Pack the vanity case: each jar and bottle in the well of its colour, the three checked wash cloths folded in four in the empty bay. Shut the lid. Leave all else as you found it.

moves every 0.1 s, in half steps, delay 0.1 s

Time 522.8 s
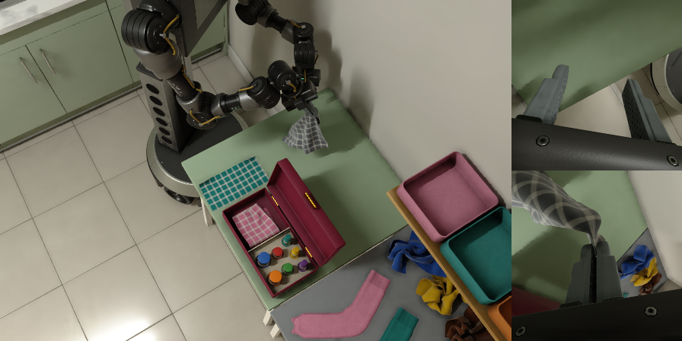C567 R568870459557581484582446519003e473866459 L568921509513597479404518523054e514871574

R523468502486476493500
R520472502489480492500
R515478503492484494500 L499500502
R510484502495490497500
R506492502497494498500
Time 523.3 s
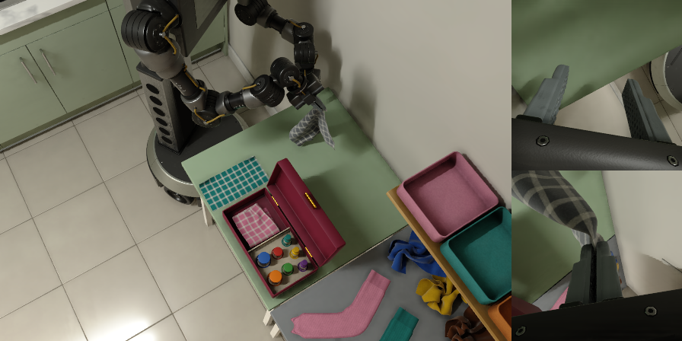C567 R573862460564575487573445541003e478864460 L568921509513597479404518523054e514871574

hold
L500500500
hold
hold
hold
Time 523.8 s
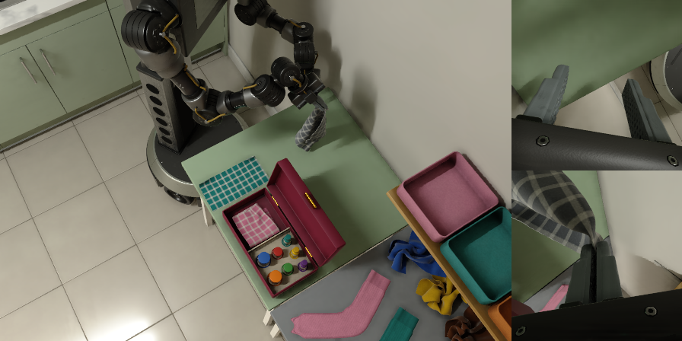C567 R574861460566575487571445544003e478864460 L568921509513597479404518523054e514871574

hold
hold
hold
hold
R500498500
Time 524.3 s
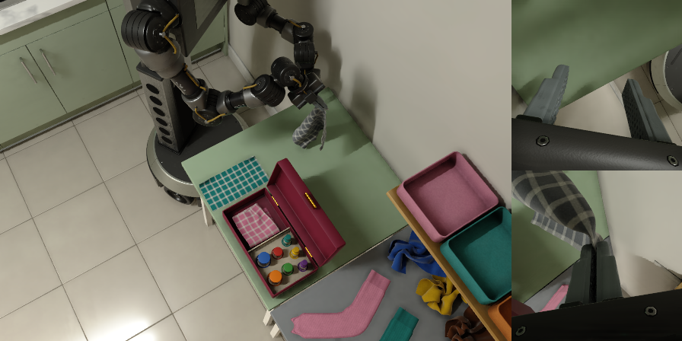C567 R574861460565575487571445544003e478864460 L568921509513597479404518523054e514871574

hold
hold
hold
hold
hold
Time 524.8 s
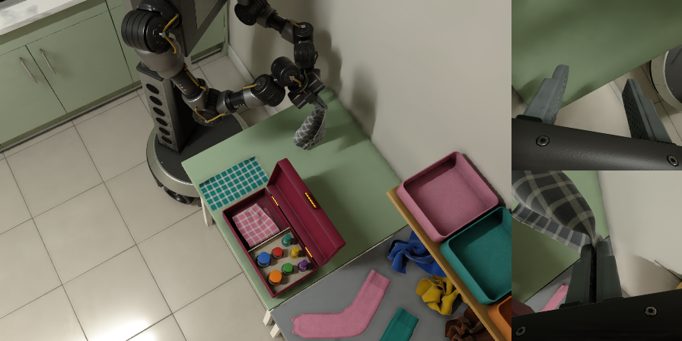C567 R574861460565575487571445544003e478864461 L568921509513597479404518523054e514871574

hold
hold
hold
hold
hold
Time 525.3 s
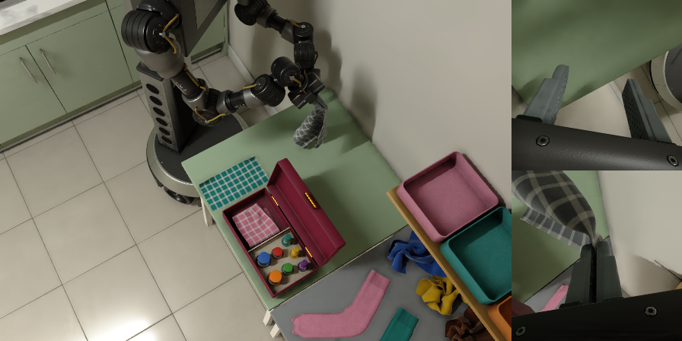C567 R574861460565575487571445544003e478864461 L568921509513597479404518523054e514871574

hold
hold
hold
hold
hold
